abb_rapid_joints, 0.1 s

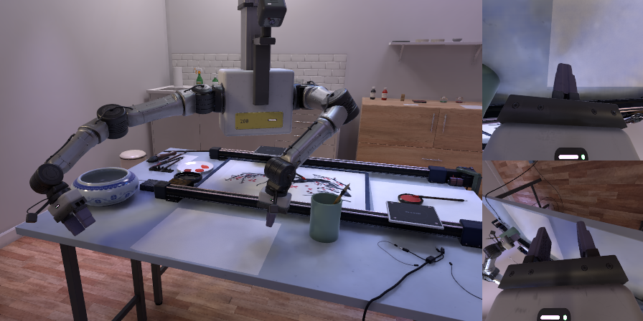R joints 72 70 -97 46 143 -71 -10, 506 -639 839, 30 54 -79, -39 -68 -62, 46. L joints 95 -2 -126 73 115 -52 33, 535 -72 811, -6 -13 -99, -49 -86 14, 0. Torso joints 281. Base. Camera 1481 -357 1333, -93 19 -31, 20 98 0
T_ROB_R: MoveAbsJ [72.4,69.6,-97.2,46.4,143.1,-71.0,-10.4], vmax, fine, tool0;
T_ROB_R: g_MoveTo 45.8;
T_ROB_L: MoveAbsJ [94.5,-1.8,-126.1,72.6,115.1,-52.3,33.5], vmax, fine, tool0;
T_ROB_L: g_MoveTo 0.0;
Set_torso [280.7];
Set_base [0.0,0.0,0.0];

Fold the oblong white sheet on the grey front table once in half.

T_ROB_R: MoveAbsJ [71.9,69.5,-97.2,46.3,143.2,-70.7,-10.6], vmax, fine, tool0;
T_ROB_L: MoveAbsJ [92.9,-2.1,-126.5,71.6,114.2,-51.7,33.4], vmax, fine, tool0;
Set_base [-0.1,0.0,0.0];
